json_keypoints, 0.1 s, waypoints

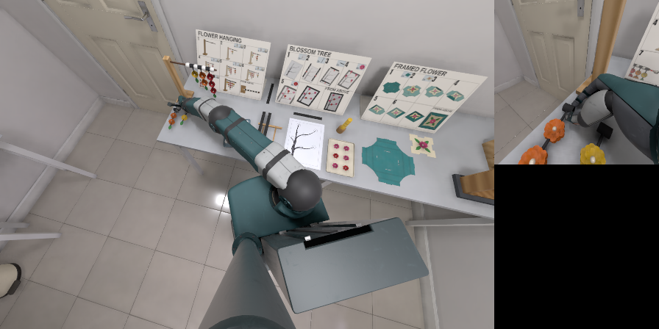R 760 427 14, 11 62 -78, 98 -20 -2, 6, tips 16 32 125, 16 63 126, 6 43 74. Base. Camera -6 161 836, 35 -8 -93, -22 -97 0
{"arm": {"points": [746.0, 352.8, 107.7, 746.9, 429.6, 14.6, 772.2, 424.5, 14.2], "thumb": [15.7, 32.4, 124.9], "index": [15.5, 62.9, 125.6], "middle": [6.4, 43.4, 73.9]}, "base": [0.0, 0.0, 0.000]}

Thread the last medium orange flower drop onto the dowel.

{"arm": {"points": [745.5, 352.1, 108.0, 750.1, 428.4, 15.0, 769.7, 424.2, 14.7], "thumb": [15.6, 36.0, 123.0], "index": [15.9, 59.1, 123.8], "middle": [6.4, 43.5, 69.9]}, "base": [0.0, 0.0, -0.001]}
